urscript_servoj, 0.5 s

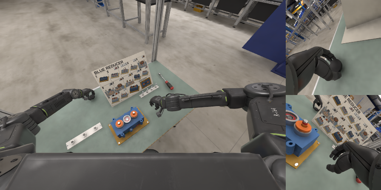R joints 73 45 -112 122 24 -49 68, 415 -74 981, 0 0 -100, 81 59 0, 21, tips 13 22 105, 20 56 105, 5 57 105, -9 34 55, -18 33 50. L joints 40 55 -66 61 81 -24 -10, 557 428 881, 0 0 -100, -99 15 0, 38, tips 13 -15 105, 20 -66 105, 5 -66 105, -8 -33 49, -18 -33 44. Torso joints 892. Base. Head 0 56. Camera 125 1 1550, 56 0 -83, 0 -100 0
servoj([1.2778, 0.7835, -1.9471, 2.1338, 0.4149, -0.8637, 1.1947]) # right
rq_move(187) # right
set_thumb([0.013, 0.022, 0.105]) # right
set_index([0.020, 0.056, 0.105]) # right
set_middle([0.005, 0.057, 0.105]) # right
set_ring([-0.009, 0.034, 0.055]) # right
set_little([-0.018, 0.033, 0.050]) # right
servoj([0.7011, 0.9520, -1.1532, 1.0586, 1.4150, -0.4181, -0.1744]) # left
rq_move(134) # left
set_thumb([0.013, -0.015, 0.105]) # left
set_index([0.020, -0.066, 0.105]) # left
set_middle([0.005, -0.066, 0.105]) # left
set_ring([-0.008, -0.033, 0.049]) # left
set_little([-0.018, -0.033, 0.044]) # left
set_torso([0.892])
set_base([0.000, 0.000, 0.0000])
set_head([0.0005, 0.9762])

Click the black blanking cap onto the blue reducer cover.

servoj([1.2787, 0.7811, -1.9465, 2.1322, 0.4172, -0.8653, 1.1942]) # right
rq_move(188) # right
set_ring([-0.009, 0.034, 0.056]) # right
servoj([0.7243, 1.0159, -1.1508, 1.1630, 1.3495, -0.4641, -0.0749]) # left
rq_move(181) # left
set_thumb([0.014, -0.026, 0.103]) # left
set_index([0.020, -0.060, 0.105]) # left
set_middle([0.005, -0.059, 0.104]) # left
set_ring([-0.008, -0.033, 0.048]) # left
set_little([-0.018, -0.034, 0.043]) # left
set_base([0.000, 0.000, -0.0005])
set_head([-0.0022, 0.9756])
